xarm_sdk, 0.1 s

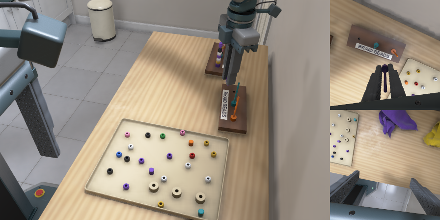R 479 -312 369, 0 0 -100, 0 -100 0, 128. L 726 245 164, -1 -1 -100, 46 -89 0, 16. Base. Camera 669 -450 655, -13 72 -68, 98 18 0
right.set_servo_cartesian([479.1, -311.9, 369.0, -179.9, 0.1, 0.0])
right.set_gripper_position(850)
left.set_servo_cartesian([725.5, 245.2, 163.6, 179.9, 0.5, 27.7])
left.set_gripper_position(109)
base.move(0.0, 0.0, 0.0)

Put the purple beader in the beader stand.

right.set_servo_cartesian([479.2, -312.0, 368.9, -180.0, 0.2, 0.0])
left.set_servo_cartesian([745.8, 309.3, 161.5, 180.1, 0.2, 27.7])
left.set_gripper_position(0)
